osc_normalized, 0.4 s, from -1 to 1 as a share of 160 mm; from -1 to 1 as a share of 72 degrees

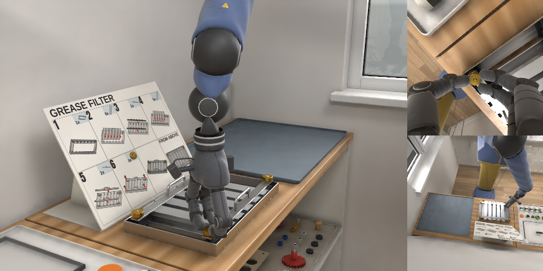R 516 269 45, 0 -1 -100, 82 -57 0, 16, tips 0 -22 158, 15 17 160, -15 16 160. Base. Camera 56 973 488, 54 -80 -28, -83 -56 -1

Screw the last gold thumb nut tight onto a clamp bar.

[-0.004, 0.007, -0.004, 0.007, 0.000, -0.132, 1.00, 0.000, 0.042, -0.021, 0.000, -0.039, -0.018, 0.000, -0.039, -0.018, 0.000, 0.000, 0.000]
